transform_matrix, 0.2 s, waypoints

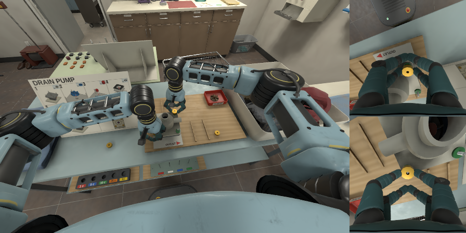R 504 -72 119, 1 0 -100, 33 94 0, 20, tips 18 -18 130, 19 18 131, -19 5 126, -19 -5 126. L 364 45 119, 0 0 -100, 33 94 0, 0, tips 19 5 128, 19 -5 127, -19 -18 131, -19 18 131. Base. Head -9 54. Camera 126 -11 583, 57 -9 -82, -15 -99 0
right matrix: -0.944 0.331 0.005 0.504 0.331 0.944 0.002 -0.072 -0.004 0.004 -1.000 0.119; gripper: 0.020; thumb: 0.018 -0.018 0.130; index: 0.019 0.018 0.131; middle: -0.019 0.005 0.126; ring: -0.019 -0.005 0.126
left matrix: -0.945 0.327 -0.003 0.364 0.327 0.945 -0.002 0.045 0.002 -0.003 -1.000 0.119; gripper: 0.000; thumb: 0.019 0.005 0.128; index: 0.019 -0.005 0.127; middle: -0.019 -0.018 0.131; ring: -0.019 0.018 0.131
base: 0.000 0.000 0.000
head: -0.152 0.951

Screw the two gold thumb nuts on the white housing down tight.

right matrix: -0.548 0.837 0.005 0.497 0.837 0.548 -0.002 -0.081 -0.004 0.003 -1.000 0.120; gripper: 0.005; thumb: 0.019 0.008 0.118; index: 0.019 -0.019 0.109; middle: -0.019 -0.017 0.112; ring: -0.019 0.017 0.112
left matrix: -0.550 0.835 0.003 0.372 0.835 0.550 -0.004 0.054 -0.005 0.001 -1.000 0.120; thumb: 0.019 -0.012 0.118; index: 0.019 0.021 0.108; middle: -0.019 0.020 0.108; ring: -0.019 -0.021 0.108
